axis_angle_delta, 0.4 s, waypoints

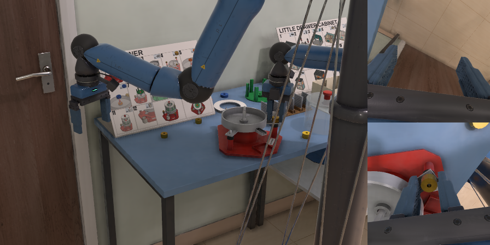R 210 -160 88, 0 1 -100, -97 -25 0, 30. L 499 397 177, 0 0 -100, 0 100 0, 94. Base. Camera -515 1176 749, 59 -69 -42, -76 -65 -1

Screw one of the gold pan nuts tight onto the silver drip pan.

right position: -0.1 0.0 0.0; rotation: 0.00 0.00 1.00 45.8; gripper: 0.0
left position: 0.0 0.0 0.0
base: 0.0 0.0 0.0
